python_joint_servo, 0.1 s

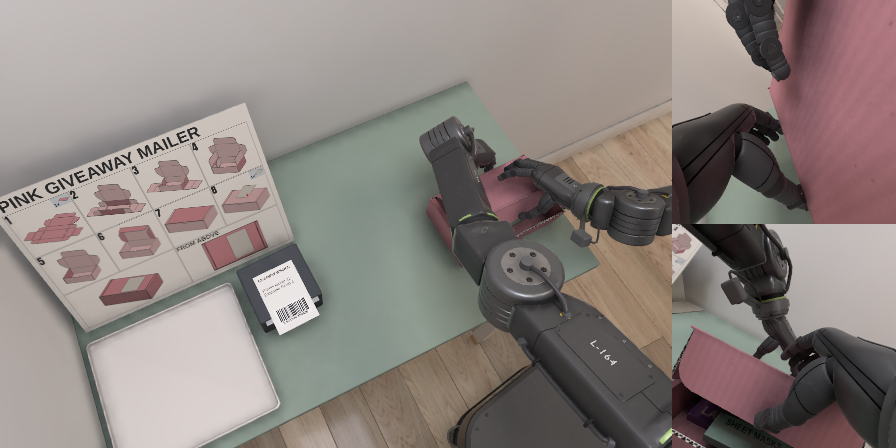R joints 36 30 -66 118 -9 -71 87, 510 -15 903, 39 32 -86, 92 -11 38, 66, tips 13 -1 104, 18 78 106, 4 78 105, -10 78 102, -24 79 90. L joints 74 2 -96 31 -57 60 104, 606 -13 834, 0 3 -100, 3 100 3, 72, tips 11 4 105, 18 -81 105, 3 -81 105, -10 -82 102, -23 -81 89. Torso joints 732. Base. Camera 333 494 1738, 34 -23 -91, -57 -82 0
right.servo_j([0.633, 0.529, -1.156, 2.058, -0.156, -1.231, 1.519])
right.gripper.move(0.066)
right.move_thumb(0.013, -0.001, 0.104)
right.move_index(0.018, 0.078, 0.106)
right.move_middle(0.004, 0.078, 0.105)
right.move_ring(-0.010, 0.078, 0.102)
right.move_little(-0.024, 0.079, 0.090)
left.servo_j([1.289, 0.035, -1.683, 0.538, -0.989, 1.043, 1.807])
left.gripper.move(0.072)
left.move_thumb(0.011, 0.004, 0.105)
left.move_index(0.018, -0.081, 0.105)
left.move_middle(0.003, -0.081, 0.105)
left.move_ring(-0.010, -0.082, 0.102)
left.move_little(-0.023, -0.081, 0.089)
torso.move(0.732)
base.move(0.000, 0.000, 0.000)

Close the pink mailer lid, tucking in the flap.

right.servo_j([0.630, 0.530, -1.157, 2.057, -0.165, -1.227, 1.522])
right.gripper.move(0.060)
right.move_thumb(0.012, 0.002, 0.105)
right.move_index(0.018, 0.074, 0.106)
right.move_middle(0.004, 0.074, 0.105)
right.move_ring(-0.010, 0.074, 0.102)
right.move_little(-0.024, 0.076, 0.091)
left.servo_j([1.288, 0.034, -1.683, 0.537, -0.989, 1.041, 1.808])
left.gripper.move(0.071)
left.move_thumb(0.015, 0.003, 0.105)
left.move_middle(0.003, -0.082, 0.105)
left.move_little(-0.023, -0.083, 0.089)
